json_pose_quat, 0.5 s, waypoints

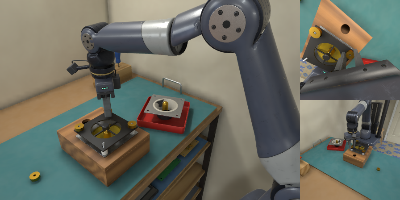R 570 133 122, -1 0 -100, 87 -49 -1, 25. Camera 67 421 511, 62 -58 -53, -68 -73 0
{"arm": {"position": [0.570, 0.133, 0.122], "rotation": [0.001, -0.864, -0.504, 0.004], "gripper": 0.025}}

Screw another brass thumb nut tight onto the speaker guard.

{"arm": {"position": [0.570, 0.133, 0.121], "rotation": [0.001, -0.904, -0.428, 0.004], "gripper": 0.000}}
